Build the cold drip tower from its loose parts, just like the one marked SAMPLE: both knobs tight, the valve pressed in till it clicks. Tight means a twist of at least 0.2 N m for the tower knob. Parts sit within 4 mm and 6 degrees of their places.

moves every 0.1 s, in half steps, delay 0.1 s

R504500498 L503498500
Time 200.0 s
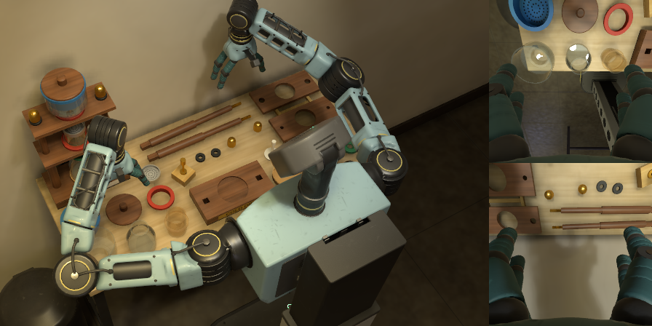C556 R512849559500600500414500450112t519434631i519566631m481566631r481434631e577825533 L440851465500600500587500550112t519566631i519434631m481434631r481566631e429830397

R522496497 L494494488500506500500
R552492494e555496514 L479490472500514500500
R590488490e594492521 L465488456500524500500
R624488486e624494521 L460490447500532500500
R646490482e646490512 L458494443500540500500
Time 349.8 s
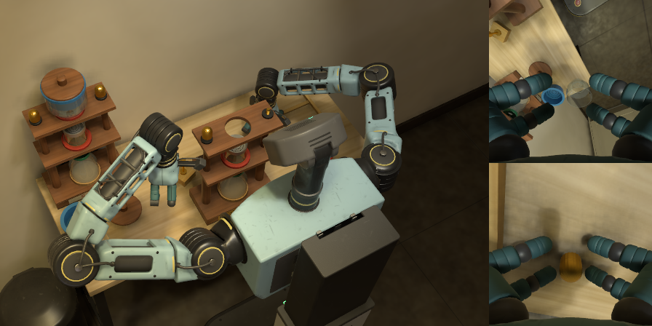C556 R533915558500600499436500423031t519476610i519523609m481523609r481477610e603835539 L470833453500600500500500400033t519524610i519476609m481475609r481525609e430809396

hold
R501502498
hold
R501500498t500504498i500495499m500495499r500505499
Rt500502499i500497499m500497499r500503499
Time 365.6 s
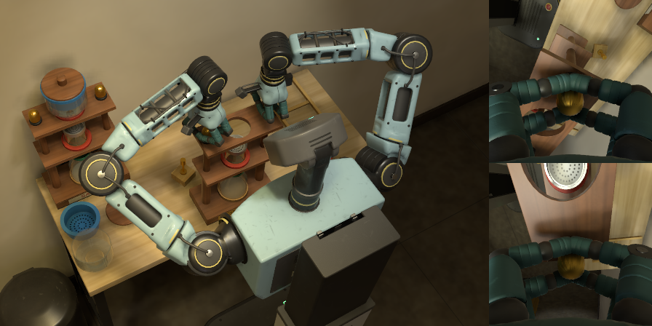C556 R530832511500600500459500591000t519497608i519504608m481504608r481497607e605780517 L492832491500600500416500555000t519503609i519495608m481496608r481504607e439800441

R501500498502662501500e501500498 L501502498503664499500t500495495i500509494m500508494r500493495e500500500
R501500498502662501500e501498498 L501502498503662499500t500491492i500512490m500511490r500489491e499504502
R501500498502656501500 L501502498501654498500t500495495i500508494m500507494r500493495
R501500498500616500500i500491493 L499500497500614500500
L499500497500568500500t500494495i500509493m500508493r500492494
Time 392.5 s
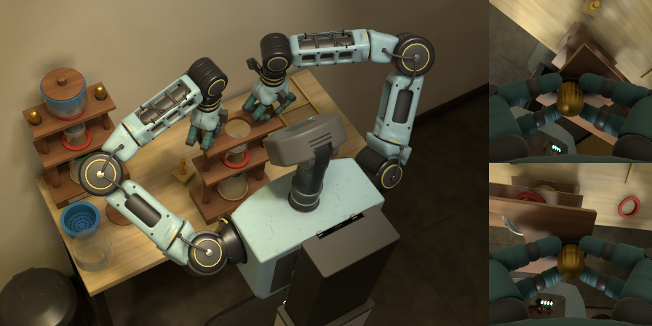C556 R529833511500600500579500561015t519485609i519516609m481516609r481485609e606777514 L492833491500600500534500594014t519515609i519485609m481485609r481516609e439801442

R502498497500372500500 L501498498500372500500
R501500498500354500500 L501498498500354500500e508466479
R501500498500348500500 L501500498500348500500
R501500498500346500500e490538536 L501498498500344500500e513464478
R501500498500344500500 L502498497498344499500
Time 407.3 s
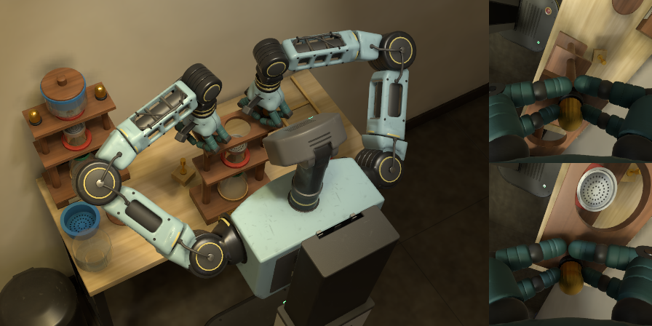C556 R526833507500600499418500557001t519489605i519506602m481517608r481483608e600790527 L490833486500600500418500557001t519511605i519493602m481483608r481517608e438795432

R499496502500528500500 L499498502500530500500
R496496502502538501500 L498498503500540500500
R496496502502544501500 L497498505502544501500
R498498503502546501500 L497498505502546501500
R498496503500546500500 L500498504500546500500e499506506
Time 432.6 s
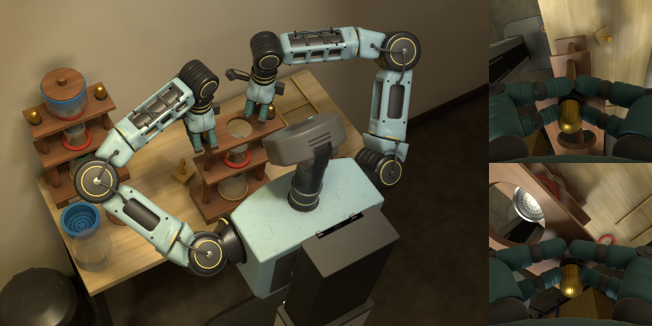C556 R524833513500600500527500596001t519489605i519506602m481516608r481484607e600783521 L488833489500600500466500594001t519511605i519494602m481483607r481516607e437799436

R501496498500514500500 L500498500500510500500
Rm500490492
R504496498t500500498i500501501m500491493r500508494 L501498498
Rr500507495
hold
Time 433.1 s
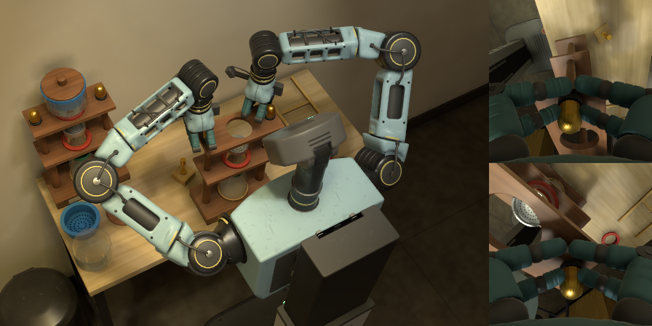C556 R524833513500600500535500594002t519489606i519507602m481515607r481487606e600782520 L487833489500600500472500596001t519511605i519494602m481483607r481516607e437799436

hold
Rt500502498i500499500m500490493
Rt500502497i500499499r500508494 Lm500512492
hold
Rt500501498m500491493
Ri500501500
Ri500501501r500507495 Lr500489492
Rm500492494
hold
hold
Rt500500498
hold
hold
Rt500502497i500499499m500491493
Rr500508494
Rm500490492
hold
hold
Rm500491493
Ri500500501
Rt500501498
Ri500501501r500507495
Rm500492494
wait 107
Rt500498500i500504502m500496497r500503498
Rt500491503i500512506m500505501r500494502
Rt500487504i500517507m500511503r500488504
Rt500489504i500515505m500512503r500487504
Rm500510503
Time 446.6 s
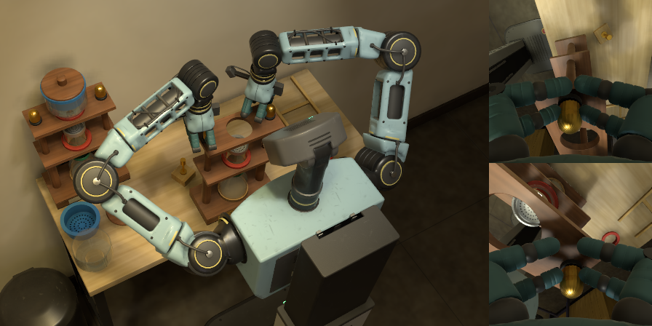C556 R524833513500600500536500593020t519481608i519516608m481518608r481482608e600782520 L487833489500600500472500596001t519511605i519494602m481483607r481516607e437799436

Rm500505501r500496501
Rt500499500m500501500
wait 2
R502500497502494501500
R503500490502462501500
R503500483500426500500
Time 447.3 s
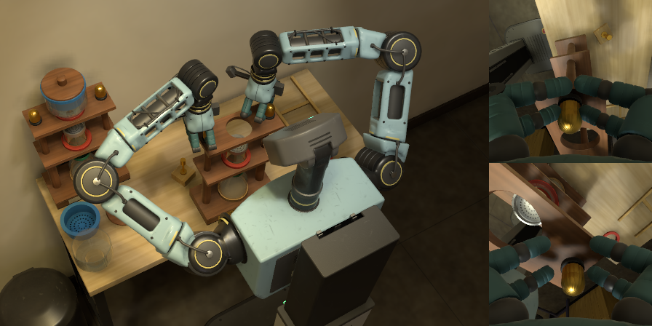C556 R524833513500600500536500593035t519474610i519525610m481526610r481474610e600782520 L487833489500600500472500596001t519511605i519494602m481483607r481516607e437799436

R505498480500396500500e495522520
R506498478500382500500e494524522
R510500478500376500500e499526522
R514500480500380500500e499526522
R510500487500412500500
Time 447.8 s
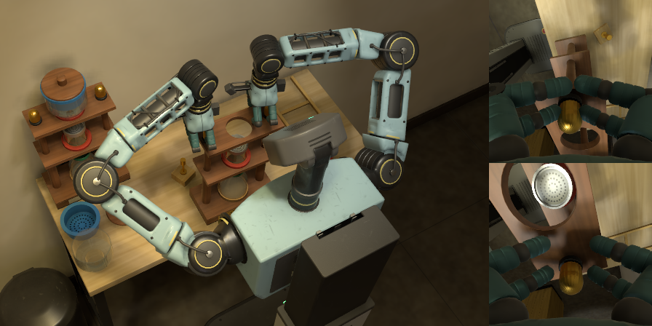C556 R525833509500600501474499596035t519474610i519525610m481526610r481474610e600785523 L487833489500600500472500596001t519511605i519494602m481483607r481516607e437799436

R507500492498448499500
hold
hold
hold
hold
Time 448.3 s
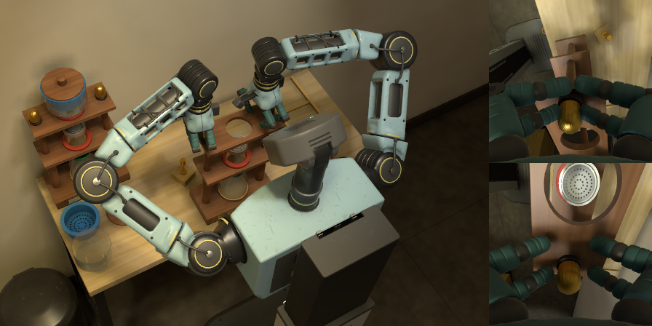C556 R526833508500600500439500579035t519474610i519525610m481526610r481474610e600788525 L487833489500600500472500596001t519511605i519494602m481483607r481516607e437799436

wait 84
R505498499
R506498497
hold
hold
hold
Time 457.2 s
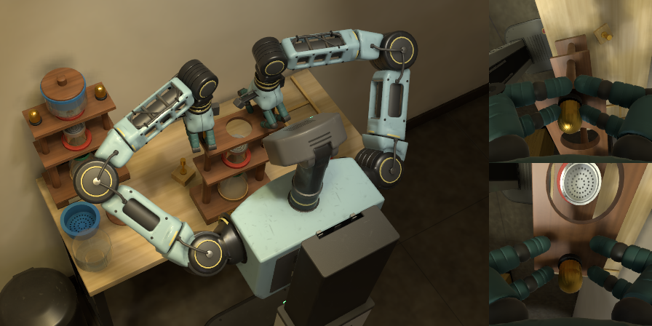C556 R526833508500600500439500579035t519474610i519525610m481526610r481474610e600788525 L487833489500600500472500596001t519511605i519494602m481483607r481516607e437799436

R503500499
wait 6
Rt500506499i500493499m500494499r500506499
Rt500511499i500489499m500489499r500511499
Ri500489499
Rt500502498i500497498m500497498r500504498
Rt500505495i500492494m500490493r500510493
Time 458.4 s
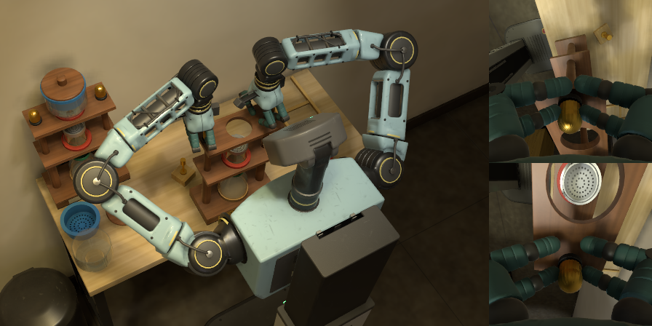C556 R526833508500600500439500579017t519483609i519517609m481519610r481481610e600788525 L487833489500600500472500596001t519511605i519494602m481483607r481516607e437799436

Rt500509492i500486488m500483486r500517486
Rt500512490i500483485m500479481r500521481
Rt500509493i500489491m500480482r500520482
Rt500504495i500497499m500481484r500519484
Rt500501497i500501502m500484487r500516487
Rt500500498i500503503m500486489r500514489
Rt500499499i500504503m500487491r500512491
Rt500499499i500504503m500488492r500512492
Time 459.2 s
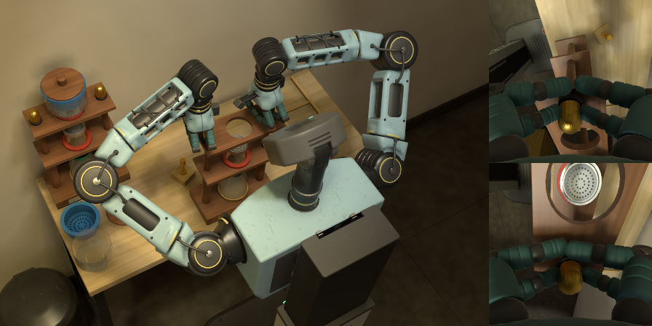C556 R526833508500600500439500579000t519491605i519504600m481517608r481483608e600788525 L487833489500600500472500596001t519511605i519494602m481483607r481516607e437799436

Rr500511492
Ri500501501r500512492
Rt500501498i500499499m500487491r500513491
Rt500502498i500498498m500486490r500514490
hold
hold
Rt500501498i500500501
Ri500500501r500513490
Ri500501501m500487491r500513491
Rt500500498
hold
hold
Rt500501498
Ri500499499m500486490r500513490
Rt500502498r500514490
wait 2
Rt500501498r500513490
Ri500500501m500487491r500513491
R503496499500506500500t500500499i500501501
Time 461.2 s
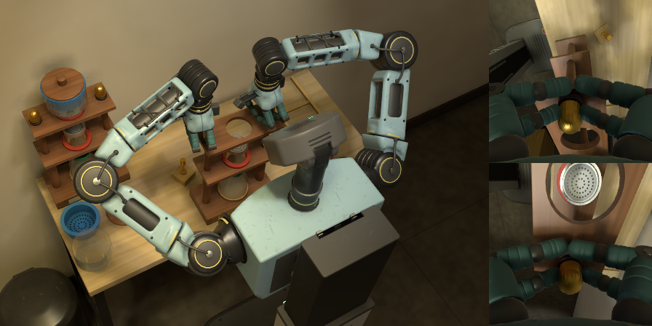C556 R526833508500600500439500579000t519490605i519506602m481517608r481483608e600788525 L487833489500600500472500596001t519511605i519494602m481483607r481516607e437799436

R502496501500516500500
R501498503502526501500
R501498503502532501500
R501498503502530501500t500501498
R500496500500522500500
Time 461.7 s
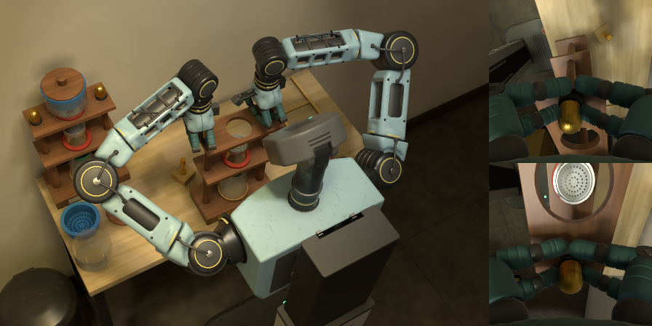C556 R526833509500600500449500586001t519490605i519506602m481517608r481483608e600788525 L487833489500600500472500596001t519511605i519494602m481483607r481516607e437799436

hold
hold
hold
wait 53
R503498499500506500500
R502498501500512500500
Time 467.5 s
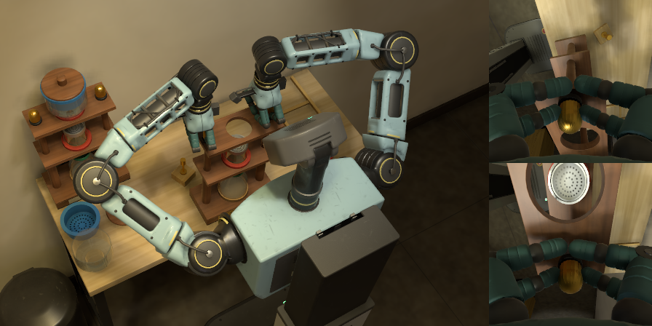C556 R526833509500600500456500590001t519490605i519506602m481517608r481483608e600787525 L487833489500600500472500596001t519511605i519494602m481483607r481516607e437799436

R502498501500516500500
R502498501500518500500
hold
hold
hold
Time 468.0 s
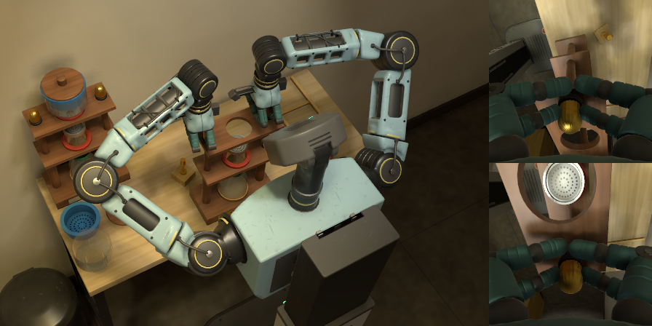C556 R526833509500600500463500593001t519490605i519506602m481517608r481483608e600787524 L487833489500600500472500596001t519511605i519494602m481483607r481516607e437799436

hold
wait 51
R501498498500508500500
R502498501500514500500
R502498501500518500500e500492493
R502498501500518500500
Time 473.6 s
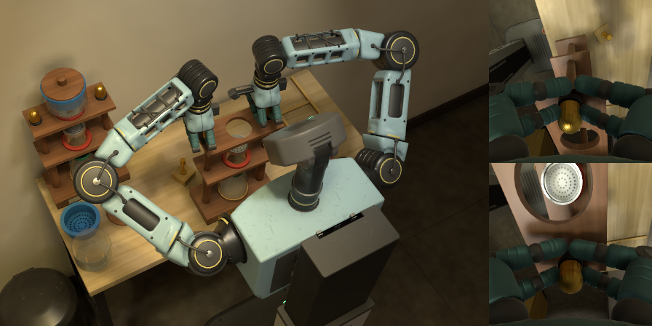C556 R526833509500600500468500595001t519490605i519506602m481517608r481483608e600787524 L487833489500600500472500596001t519511605i519494602m481483607r481516607e437799436

hold
hold
hold
R501498498502504501500
hold
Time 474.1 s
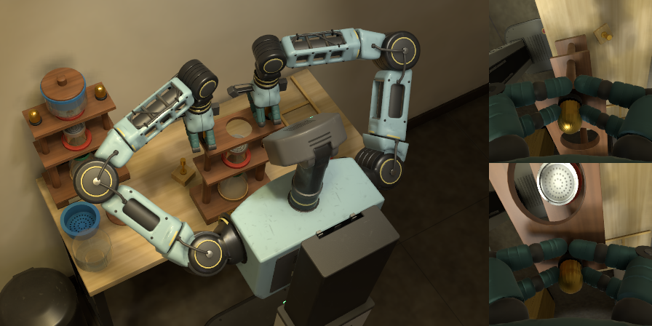C556 R526833510500600500473500596001t519490605i519506602m481517608r481483608e601786523 L487833489500600500472500596001t519511605i519494602m481483607r481516607e437799436

hold
hold
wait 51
R502498501500510500500
R502498501500518500500
R501498503500524500500
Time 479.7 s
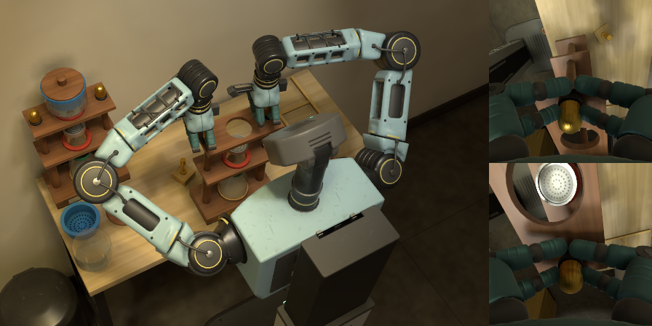C556 R526833510499600500476500597001t519490605i519506602m481517608r481483608e601786523 L487833489500600500472500596001t519511605i519494602m481483607r481516607e437799436

R501498503501526498500
R502498501501520498500
hold
hold
R503498499500504500500
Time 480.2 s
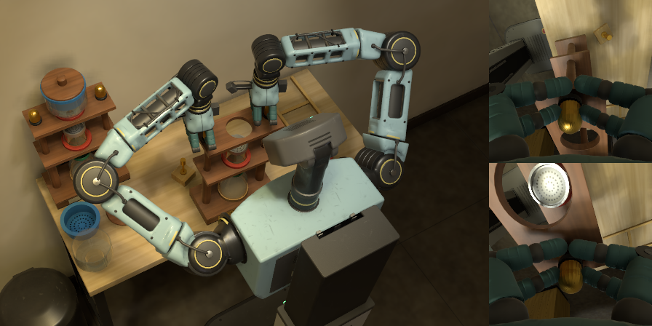C556 R525833510500600500487500599001t519490605i519506602m481517608r481483608e601785523 L487833489500600500472500596001t519511605i519494602m481483607r481516607e437799436

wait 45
Lt500500498
Lt500502500i500496503m500508495r500492495
Lt500509503i500488506m500499500r500501500
Lt500513505i500482508m500492503r500508503
Lt500512504i500484506m500491503r500510503
